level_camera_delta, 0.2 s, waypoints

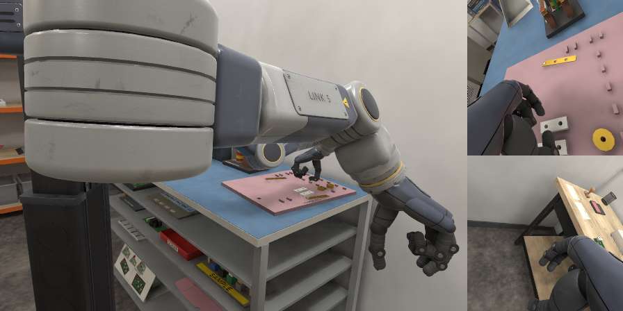R 253 253 411, 1 100 0, 100 -1 -3, 49, tips 15 14 125, 24 79 126, 6 78 125, -10 40 66, -21 40 60. L 274 373 1116, -1 100 0, 83 1 -55, 13, tips 18 -27 106, 17 -67 108, 6 -44 74, -10 -40 66, -22 -39 60. Base. Camera 428, 1 25 97, 100 -4 0

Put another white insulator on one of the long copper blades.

R500500500500500500501t500500500m500499500r500500500l499500499 L502507504500500500499t500499500i500500500m500500499r500500500l500500500 B500500500
